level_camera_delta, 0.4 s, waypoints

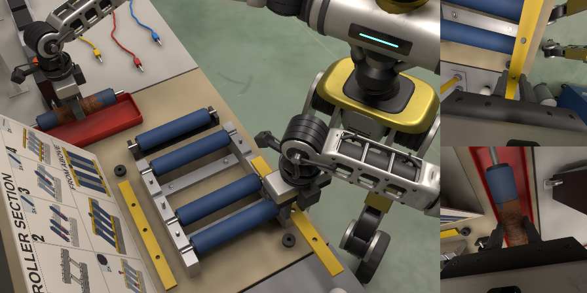R -385 757 707, 1 100 0, -46 1 89, 39. L 100 725 403, 0 100 0, 89 0 46, 24. Camera 842, -4 79 61, 100 5 0

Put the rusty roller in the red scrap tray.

R491551497500500501489 L501499500500500500490
